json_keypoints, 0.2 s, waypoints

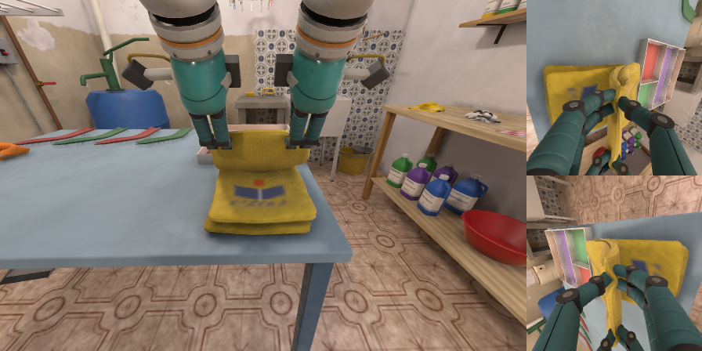R 515 -56 156, 59 3 -81, -81 -3 -59, 0, tips 0 -10 146, 12 6 147, -12 8 147. L 510 70 155, 59 2 -81, 81 3 59, 0, tips 0 12 146, 12 -5 147, -12 -5 147. Base. Head 0 29. Camera 199 0 249, 88 0 -48, 0 -100 0
{"right": {"points": [444.7, -59.5, 253.1, 523.4, -55.5, 162.1, 507.0, -56.0, 150.2], "thumb": [0.0, -10.4, 146.0], "index": [11.5, 6.2, 146.7], "middle": [-11.5, 7.6, 147.3]}, "left": {"points": [439.2, 68.0, 252.5, 517.9, 70.7, 161.4, 501.6, 70.0, 149.5], "thumb": [0.0, 12.1, 146.0], "index": [11.5, -4.7, 147.2], "middle": [-11.5, -5.4, 146.8]}, "base": [0.0, 0.0, 0.000], "head": [-0.001, 0.499]}

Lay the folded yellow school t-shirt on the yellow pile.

{"right": {"points": [440.7, -59.4, 247.2, 519.6, -55.5, 156.2, 502.8, -56.0, 144.0], "thumb": [0.0, 5.0, 138.5], "index": [11.5, -5.5, 141.5], "middle": [-11.5, -4.4, 142.0]}, "left": {"points": [434.9, 68.0, 246.3, 513.8, 70.7, 155.3, 497.7, 70.0, 143.5], "thumb": [0.0, -3.8, 138.8], "index": [11.5, 7.6, 140.8], "middle": [-11.5, 7.4, 141.3]}, "base": [0.1, 0.0, 0.000]}
